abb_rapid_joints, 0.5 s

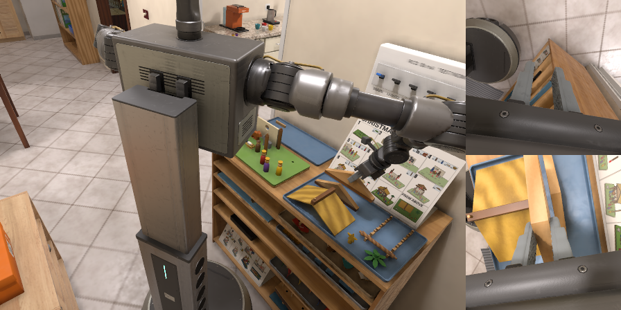R joints 56 91 -91 107 -39 11 41, 344 -504 161, 21 39 -90, 89 -46 1, 19. L joints 78 56 -106 110 -67 -15 50, 420 381 134, 1 0 -100, 100 -4 1, 25. Torso joints 934. Base. Camera -609 -432 862, 73 33 -59, 43 -90 4
T_ROB_R: MoveAbsJ [56.4,90.5,-91.4,106.9,-38.7,10.7,40.8], vmax, fine, tool0;
T_ROB_R: g_MoveTo 19.1;
T_ROB_L: MoveAbsJ [77.7,56.2,-105.9,110.1,-67.2,-15.3,49.5], vmax, fine, tool0;
T_ROB_L: g_MoveTo 24.7;
Set_torso [934.0];
Set_base [0.0,0.0,0.0];

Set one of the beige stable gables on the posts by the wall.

T_ROB_R: MoveAbsJ [67.6,76.9,-88.3,114.8,-49.9,0.3,60.5], vmax, fine, tool0;
T_ROB_R: g_MoveTo 0.1;
T_ROB_L: MoveAbsJ [77.8,56.3,-105.9,110.2,-67.1,-15.3,49.5], vmax, fine, tool0;
